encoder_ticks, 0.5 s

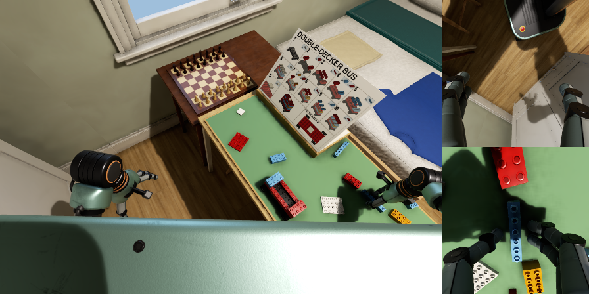R joints -16 52 72 57 -63 40, 303 -588 34, 0 0 -100, 57 -82 0, 35, tips 0 -27 146, 12 26 147, -12 25 147. L joints -26 12 141 11 -114 -11, 258 256 197, 0 0 -100, -93 36 0, 126, tips 0 75 145, 12 -74 147, -12 -74 147. Torso joints 835. Base. Camera 115 0 817, 46 1 -89, 2 -100 0
1862,2637,2871,2701,1331,2500,35,0,-27,146,12,26,147,-12,25,147,1758,2180,3649,2177,745,1918,126,0,75,145,12,-74,147,-12,-74,147,835,0,0,2048

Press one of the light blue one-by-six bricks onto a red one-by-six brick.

1859,2639,2874,2703,1332,2502,25,0,-22,146,12,20,147,-12,20,147,1758,2180,3649,2177,745,1918,126,0,75,145,12,-74,147,-12,-74,147,835,0,0,2048
